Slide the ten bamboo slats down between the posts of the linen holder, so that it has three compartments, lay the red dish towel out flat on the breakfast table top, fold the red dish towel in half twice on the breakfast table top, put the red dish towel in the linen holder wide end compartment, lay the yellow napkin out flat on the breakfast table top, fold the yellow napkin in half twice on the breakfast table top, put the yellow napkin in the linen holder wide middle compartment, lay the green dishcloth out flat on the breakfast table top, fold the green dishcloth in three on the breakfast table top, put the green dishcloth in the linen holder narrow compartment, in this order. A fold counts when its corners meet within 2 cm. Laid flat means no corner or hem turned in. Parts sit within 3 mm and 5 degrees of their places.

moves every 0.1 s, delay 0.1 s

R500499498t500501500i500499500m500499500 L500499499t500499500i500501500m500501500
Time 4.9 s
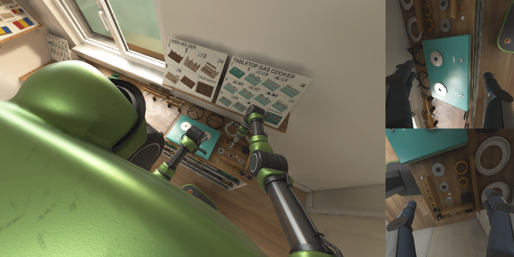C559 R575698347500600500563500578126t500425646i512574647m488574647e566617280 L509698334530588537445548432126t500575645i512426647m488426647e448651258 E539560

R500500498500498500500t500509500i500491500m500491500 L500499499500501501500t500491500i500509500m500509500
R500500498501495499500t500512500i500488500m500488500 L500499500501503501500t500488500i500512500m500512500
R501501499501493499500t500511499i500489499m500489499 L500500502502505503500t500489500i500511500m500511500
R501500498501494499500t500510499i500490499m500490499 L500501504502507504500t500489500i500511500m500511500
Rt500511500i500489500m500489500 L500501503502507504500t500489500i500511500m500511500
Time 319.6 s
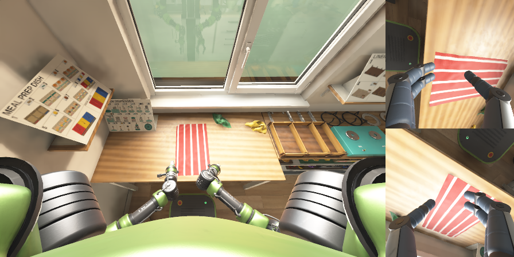C558 R528719305500597526418515445055t500463646i512535647m488535647e577649226 L466719305495594534487466593055t500537645i512464646m488464647e410644217 E500558

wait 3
L501500500
hold
hold
R500500505500499500500t500508500i500492500m500491500 L500500505t500492500i500508500m500509500
R500500512499497500500t500503500i500498500m500497500 L500499511499500500500t500497500i500502500m500502500
R499500521499495499500t500513497i500490498m500490498 L501499519t500487498i500509499m500510498
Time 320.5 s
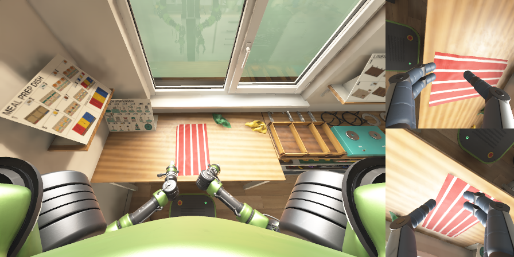C558 R528719306500597526418515444048t500467646i512532647m488532647e577649226 L467720306495594534487466593048t500533645i512468646m488468647e410644217 E500558

R498499529499493498500t500505500i500495500m500494500 L502499527498500500500t500495500i500505500m500506500
R498498538499491498500t500504500 L503500537497500500500t500496500
R498498545499489497500i500500501m500500501 L503500546497500499500t500498501i500504501m500503501
R498498550498488497500t500512497i500491498m500491498 L503499551497500499500t500493498i500505499m500505498
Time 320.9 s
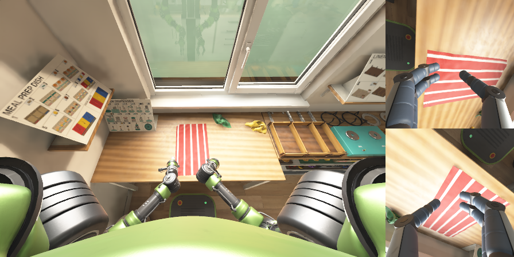C558 R528719315500597524423515438036t500473645i512527646m488526647e572651227 L467720315495595531487468594036t500527645i512473646m488474647e418646217 E500558

R498498553499487497500t500502501i500497500m500498500 L503498553497500499500t500482494i500513496m500514496
R498499553499487497500t500506499i500494499m500494499 L503497554497500500500t500497500i500503500m500503500
R497499552499486497500t500495502i500502501m500503501 L502497554497500500500t500506503i500497502m500496502
R496498551498486497500 L502496553497500500500
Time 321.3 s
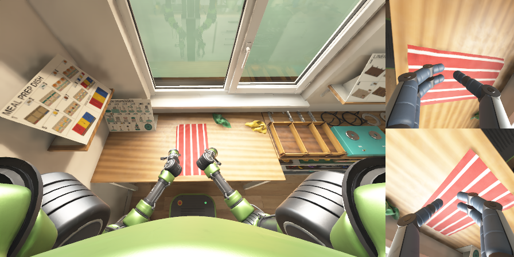C558 R527719331500598522433516427025t500479645i512521646m488521646e562653233 L468719331496596528487472595019t500517643i512480645m488482645e431651223 E500558

R496497551498487497500t500496501 L502496551497500500500i500497501
R497496551499487497500 L503496551497500499500t500502500
R497495552499487497500 L504496551497500499500
R496495551499487497500 L503497552497500499500
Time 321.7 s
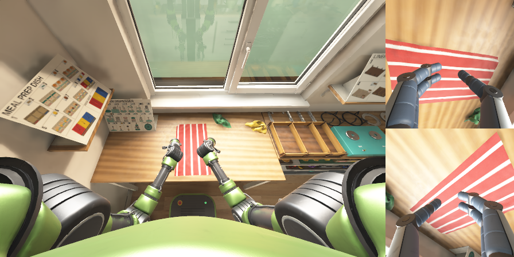C558 R526718345500598519444516419031t500475646i512524647m488524647e555654244 L469719345496597525487475596031t500525646i512476647m488476647e440654236 E500558

R495495550499487497500 L503498553497500500500
R494496548499487497500 L501498552497500500500
R494497548499486497500 L501497551497500500500
R494497549498486497500 L501495550497500500500
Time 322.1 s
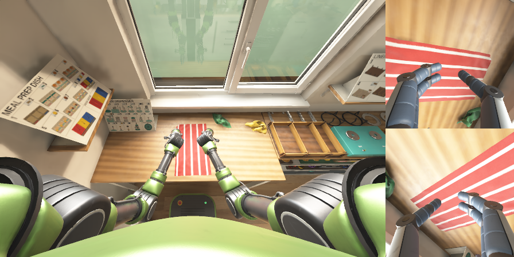C558 R524717363501598517458516411032t500475646i512524647m488524647e549654257 L470718364497598520487479597032t500525645i512476647m488476647e446654252 E500558

R494496550498487497500 L501494550497500500500
R495496551498487497500 L502493550497500499500
R496497551499487498500 L503493549497500499500
R498498546499488498500 L503495545
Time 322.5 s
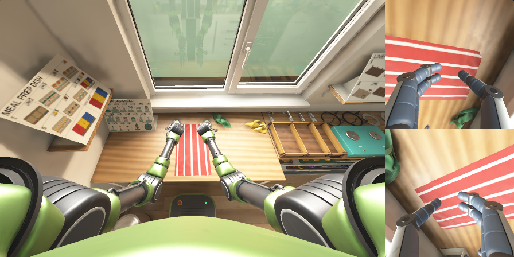C558 R522717379502599515472515405032t500475646i512524647m488524647e545650271 L470717380498599517486483598032t500525645i512476647m488476647e450651269 E500558

R499498540499490498500 L503497539498500500500
R499498531499492498500 L502500530
R499498522500494499500 L502500522499500500500
R499498513 L502500512
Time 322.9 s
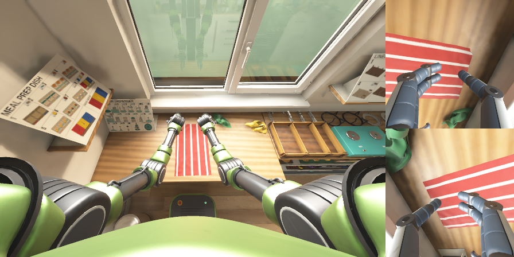C558 R521717391502599513483514402032t500475646i512524647m488524647e542645284 L471717392498599514487486598032t500525645i512476647m488476647e453645283 E500558

hold
R500498502500499500500 L501499501
hold
R500499499
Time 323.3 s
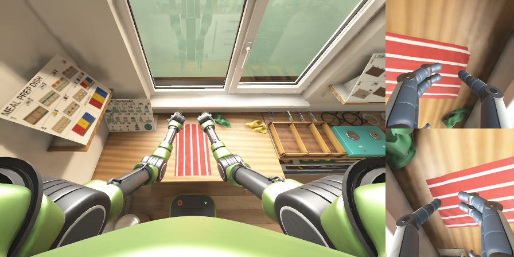C558 R521716394502599514486514402032t500475646i512524647m488524647e541643288 L471717394498599514486486598032t500525645i512476647m488476647e454643287 E500558

hold
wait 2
Re500503501 Le500503502
hold
Re500509500 Le500509501
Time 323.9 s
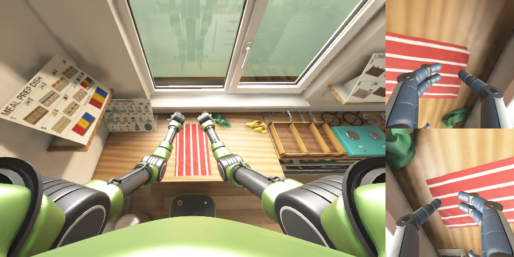C558 R521716394502599513486514402032t500475646i512524647m488524647e541643288 L471717394498599514486486598032t500525645i512476647m488476647e454643287 E500558

Re500512500 Le500511500
Re500515499 Le499515500
R500498500e500517499 Le499517499
Re500518499 L500498499e499518499
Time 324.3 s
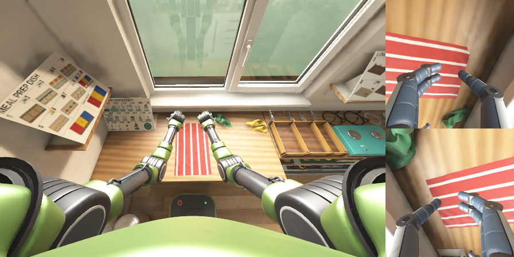C558 R521713394502599513486514402032t500475646i512524647m488524647e541643287 L471713395498599514486486598032t500525645i512476647m488476647e454643287 E500558

Re500520499 Le499520500
Re500522499 Le500521500
Re500524499 Le500523500
Re500525500 Le500525501
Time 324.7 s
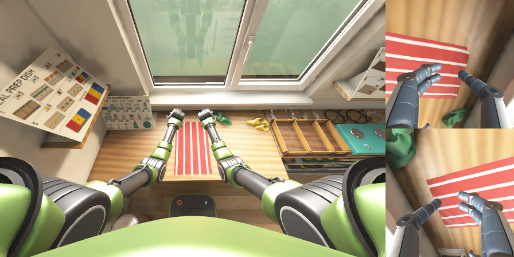C558 R521706395502599514486514402032t500475646i512524647m488524647e542643287 L471707395498599514486486598032t500525645i512476647m488476647e454643286 E500558

Re500526500 Le500526501
Re500527501 Le500527502
Re500528501 Le500527502
Re499528502 Le500527503
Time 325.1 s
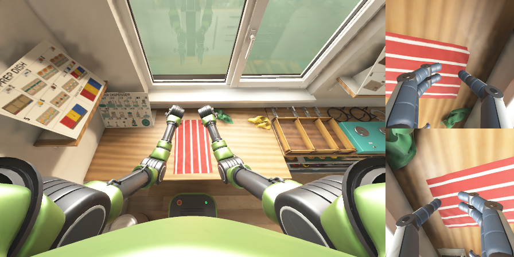C558 R521698394502599514486514402032t500475646i512524647m488524647e542643286 L471698395498599514486486598032t500525645i512476647m488476647e454643285 E500558

Re499527503 Le501527504
R500498499e499527504 Le501526505
Re499526504 Le501526505
Re499526505 Le501526506
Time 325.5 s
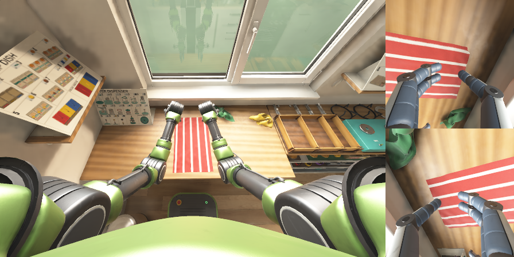C558 R521690395502599514486514402032t500475646i512524647m488524647e542644286 L471690395498599514486486598032t500525645i512476647m488476647e454644286 E500558

Re499526505 Le501526506
Re498526506 Le501525507
R500499499e498525507 Le501525507
Re498525507 Le502524508
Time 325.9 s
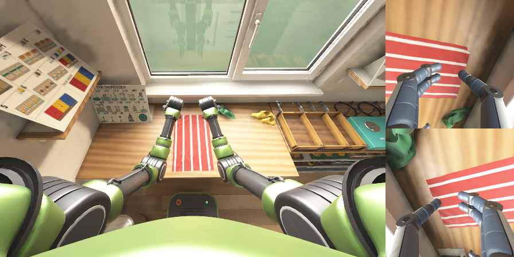C558 R521680394502599514486514402032t500475646i512524647m488524647e541642287 L471680395498599514486486598032t500525645i512476647m488476647e454643287 E500558

Re498524508 Le502524508
Re498524508 Le502524509
Re498524509 Le502524509
Re498524509 Le502524510
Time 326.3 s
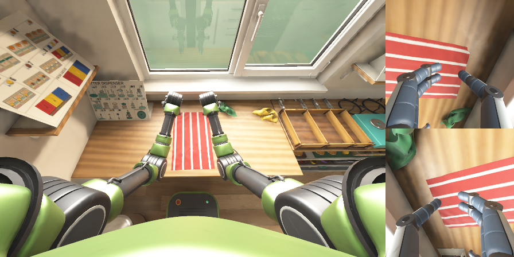C558 R521670394502599514486514402032t500475646i512524647m488524647e541641289 L471671395498599514486486598032t500525645i512476647m488476647e455642288 E500558

R500500499e497523510 L500500499e502523510
Re497522510 Le502522510
Re497521510 Le502520510
Re498518509 Le502518510
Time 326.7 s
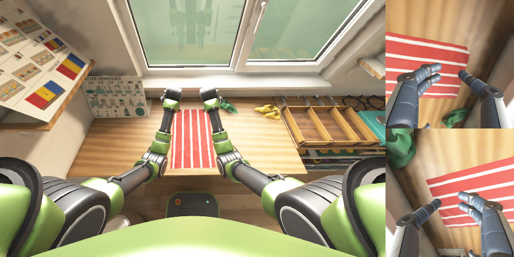C558 R521662394502599514486514402032t500475646i512524647m488524647e540640292 L471662395498599514486486598032t500525645i512476647m488476647e455640291 E500558

Re498515508 Le502515509
Re498513507 Le502512508
Re498511506 L500500499e501510507
Le501509506
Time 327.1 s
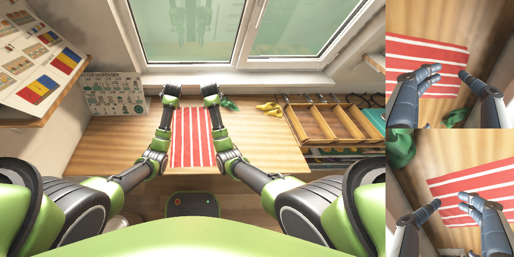C558 R521655394502599514486514402032t500475646i512524647m488524647e539639294 L471656395498599514486486598032t500525645i512476647m488476647e456640293 E500558

R500500499
Re499505504 Le501505504
hold
hold
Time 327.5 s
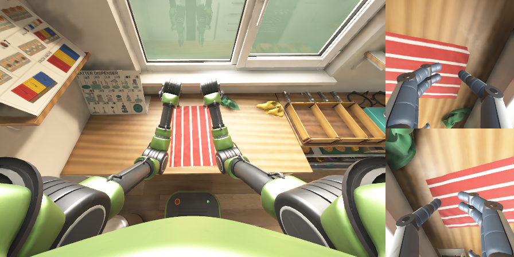C558 R521652394502599513486514402032t500475646i512524647m488524647e539638295 L471653395498599514486486598032t500525645i512476647m488476647e456639295 E500558

hold
hold
L499505502499500500500
L499511506498500500500
L499520513496501499500
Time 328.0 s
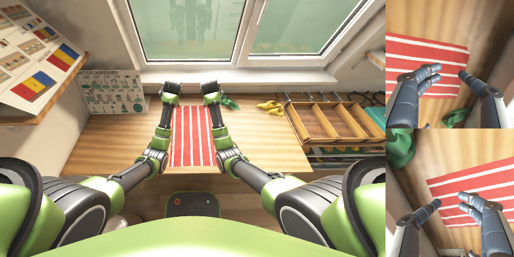C558 R521651394502599513486514402032t500475646i512524647m488524647e539638296 L471652395498599514486486598032t500525645i512476647m488476647e456639295 E500558

L501526519495501499500
L501529523495501499500
L502530524494501499500
L501531524494501499500
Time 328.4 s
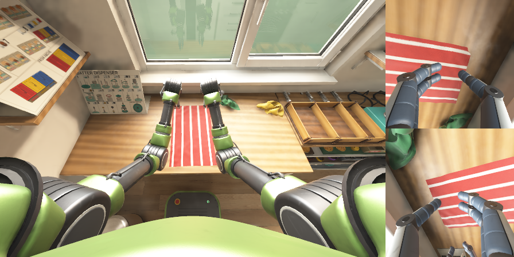C558 R521652394502599513486514402032t500475646i512524647m488524647e539638296 L471660400499600509487491599032t500525645i512476647m488476647e456636299 E500558

L500532524494502499500
L500533523495502499500
L501534522495501499500
L502536518496501499500
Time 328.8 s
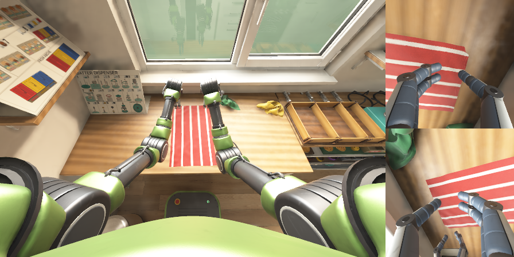C558 R521652394502599513486514402032t500475646i512524647m488524647e539638295 L472670408500600501489499599032t500525645i512476647m488476647e456630306 E500558

L501536513
L500532508
L499526503500500500500
L499516501500500500500
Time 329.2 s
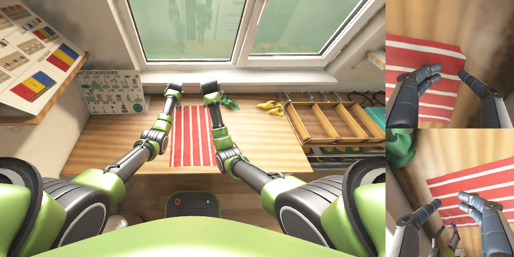C558 R521652394502599513486514402032t500475646i512524647m488524647e539638295 L472681413500600497490503599032t500525645i512476647m488476647e457625311 E500558

hold
hold
hold
hold
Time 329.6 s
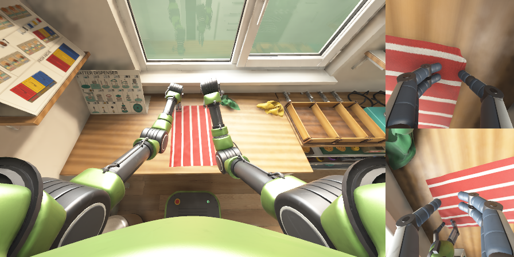C558 R521652394502599513486514402032t500475646i512524647m488524647e539638295 L472686414500600497490503599031t500525645i512476647m488476647e457624312 E500558

hold
hold
L500499498
Lt500501500
hold
hold
L500501498
L500502499
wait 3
L499501495t500497501i500505500m500505500
L500501492t500496501m500506500
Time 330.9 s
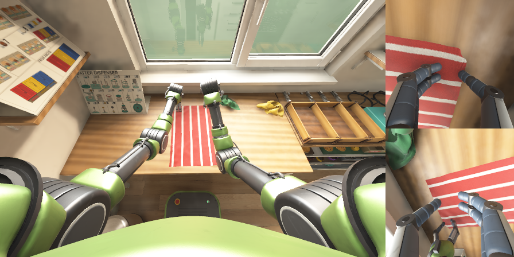C558 R521652394502599513486514402032t500475646i512524647m488524647e539638296 L472686414500600497490503599032t500525645i512476647m488476647e457624313 E500558

L500501488i500506500m500506500
L502501487t500495500i500506500m500506500
L502501488t500494500i500506500m500506500
L502501490t500494500i500506500m500506500
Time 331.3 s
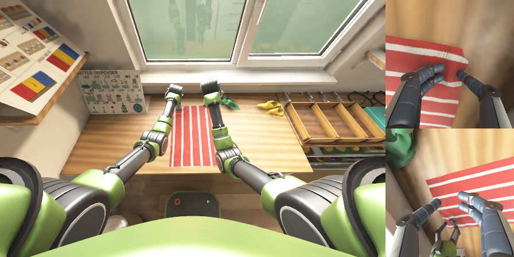C558 R521652394502599513486514402032t500475646i512524647m488524647e539638296 L472686411500600498490502599021t500521646i512483647m488483647e456627310 E500558

Lt500495500i500506500m500506500
Lt500495500i500506500m500506500
Lt500495500i500506500m500506500
Lt500495500i500506500m500506500
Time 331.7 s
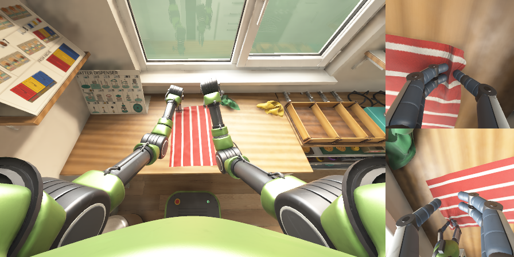C558 R521652394502599513486514402032t500475646i512524647m488524647e539638296 L472686409500600498490502599007t500514645i512490647m488490647e456629308 E500558

L500500498t500495500i500506499m500506499
Lt500495500i500506499m500506499
Lt500495500i500506499m500506499
Lt500494498i500505498m500505498
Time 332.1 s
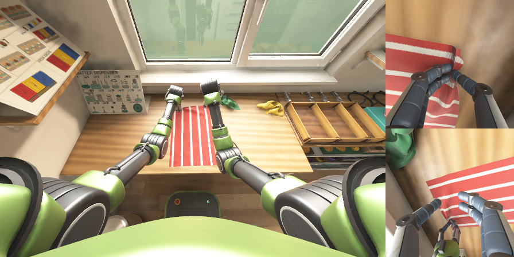C558 R521652394502599513486514402032t500475646i512524647m488524647e539638296 L472686409500600497490503599000t500509646i512495647m488495647e456629308 E500558

Lt500482491i500515493m500514493
Lt500472483i500523487m500523487
L500497498t500470480i500526485m500525485
L500492498
L500485498i500525486m500524486
L501479498
